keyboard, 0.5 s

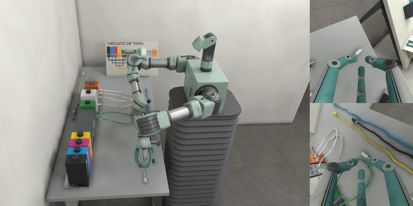R -76 1103 1502, -10 76 64, 13 65 -75, 24, tips 0 -20 147, 18 11 146, -17 10 146. L -7 1103 1029, 8 77 -64, 9 -64 -76, 24, tips 0 20 147, 18 -10 146, -18 -10 147. Base. Camera 1181, 3 56 83, 100 -4 0

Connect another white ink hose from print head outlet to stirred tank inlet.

R> d1 f3 L> f3 q1
